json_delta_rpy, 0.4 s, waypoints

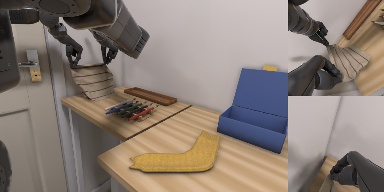R 691 -285 183, 25 16 -95, 57 -82 1, 0, tips 15 39 126, 24 49 125, 8 49 127, -10 43 56, -22 42 51. L 592 -127 179, 24 20 -95, -57 82 3, 0, tips 16 -44 124, 24 -50 125, 7 -48 126, -10 -43 56, -22 -42 51. Base. Camera -242 -285 273, 93 -22 -30, -22 -97 3

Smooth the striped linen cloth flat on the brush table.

{"right": {"position": {"x": 8.2, "y": 4.9, "z": 69.4}, "rotation": {"roll": 2.3, "pitch": -3.2, "yaw": 0.0}, "thumb": {"thumb_x": 1.3, "thumb_y": 21.2, "thumb_z": -7.6}, "index": {"index_x": -2.8, "index_y": -9.4, "index_z": -4.0}, "middle": {"middle_x": -2.7, "middle_y": -9.7, "middle_z": -5.7}, "ring": {"ring_x": -0.5, "ring_y": 0.4, "ring_z": -0.4}, "little": {"little_x": 0.5, "little_y": -0.3, "little_z": 0.2}}, "left": {"position": {"x": 3.6, "y": 0.8, "z": 68.4}, "rotation": {"roll": 2.3, "pitch": -3.2, "yaw": -0.2}, "thumb": {"thumb_x": -0.1, "thumb_y": -15.0, "thumb_z": -5.7}, "index": {"index_x": -2.2, "index_y": 6.6, "index_z": -2.7}, "middle": {"middle_x": -2.1, "middle_y": 8.5, "middle_z": -5.0}, "ring": {"ring_x": -0.1, "ring_y": -0.3, "ring_z": -0.1}, "little": {"little_x": 0.5, "little_y": 0.3, "little_z": 0.2}}, "base": {"forward": 0.1, "left": 0.0, "turn_left": 0.0}}
